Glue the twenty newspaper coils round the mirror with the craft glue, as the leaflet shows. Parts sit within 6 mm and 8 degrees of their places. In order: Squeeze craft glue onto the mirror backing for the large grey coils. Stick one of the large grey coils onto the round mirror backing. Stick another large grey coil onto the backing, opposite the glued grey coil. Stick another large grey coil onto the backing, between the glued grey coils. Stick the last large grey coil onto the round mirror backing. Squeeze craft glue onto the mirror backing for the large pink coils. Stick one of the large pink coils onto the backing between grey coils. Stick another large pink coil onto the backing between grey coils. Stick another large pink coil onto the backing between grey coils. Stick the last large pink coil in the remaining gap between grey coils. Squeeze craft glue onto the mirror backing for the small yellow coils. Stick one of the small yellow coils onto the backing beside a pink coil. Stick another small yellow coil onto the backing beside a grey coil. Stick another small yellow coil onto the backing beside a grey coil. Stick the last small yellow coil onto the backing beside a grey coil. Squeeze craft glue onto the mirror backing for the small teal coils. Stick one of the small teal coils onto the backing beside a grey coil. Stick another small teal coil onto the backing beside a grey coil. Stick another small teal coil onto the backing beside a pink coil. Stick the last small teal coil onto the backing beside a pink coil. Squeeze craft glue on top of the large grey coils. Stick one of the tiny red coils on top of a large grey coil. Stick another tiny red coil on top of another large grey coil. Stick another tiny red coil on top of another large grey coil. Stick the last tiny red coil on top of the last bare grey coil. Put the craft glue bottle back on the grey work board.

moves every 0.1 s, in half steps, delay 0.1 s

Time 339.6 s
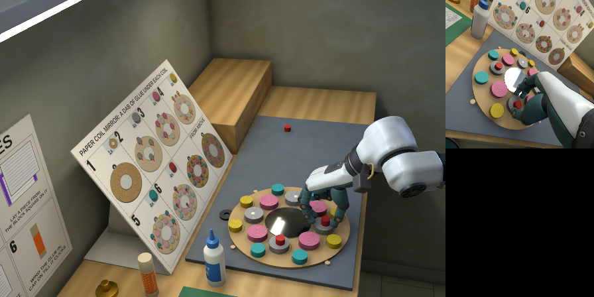C532 R541657432500600500413500548027t515526624i524568625m506569625r490540565l479539557e643614425

R507480548500520500500
R510488570500532500500m500499500
R510496585500538500500t500496500i500504500m500503500
R512498592500542500500
R512500592501544498500t500497500
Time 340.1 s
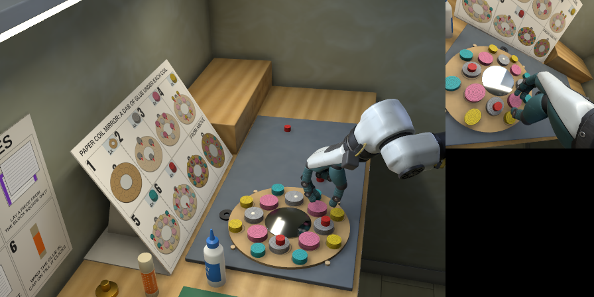C532 R543654445500600499423500564027t515526624i524568625m506568625r490540566l479539559e642608441

R510498592503544499500
R511504590503542499500
R512508586502540501500
R512514575500536500500
R507520560500528500500
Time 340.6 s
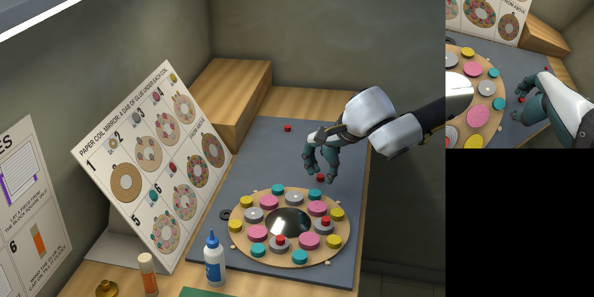C532 R547656470500600500453500588033t515523624i524571625m506571625r490540566l479539559e637592464

R504524540500516500500
R500524517
R499518502
hold
hold
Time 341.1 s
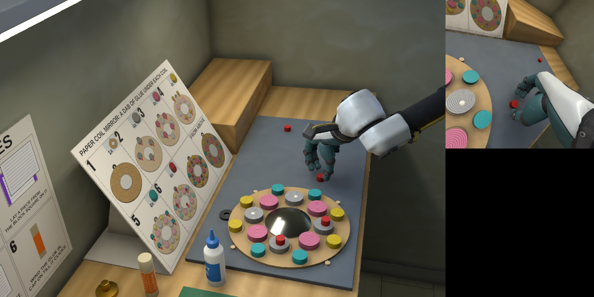C532 R547661477500600499462500592033t515523624i524571625m506571625r490540566l479539559e636594462

hold
R501502498
R501506498
R499508497
R499506497
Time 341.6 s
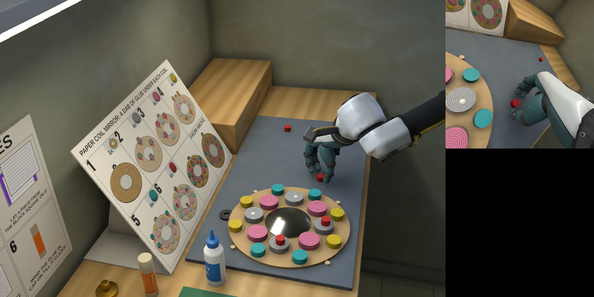C532 R547662477500600500462500592033t515523624i524571625m506571625r490540566l479539559e636595461

R499504497
hold
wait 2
Rt500506500i500496500m500496500
R499498497
Ri500496500m500496500
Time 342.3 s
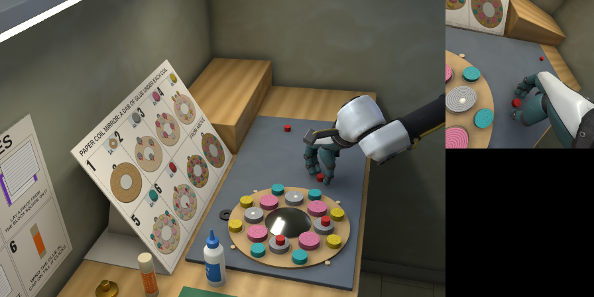C532 R548663477500600500462500592031t515524624i524570625m506570625r490540566l479539559e636596461

Rt500505500i500496500m500496500
Ri500496500m500496500
Rt500504500i500496500m500496500
Rt500504500i500496500m500496500
Rt500504500i500496500m500496500
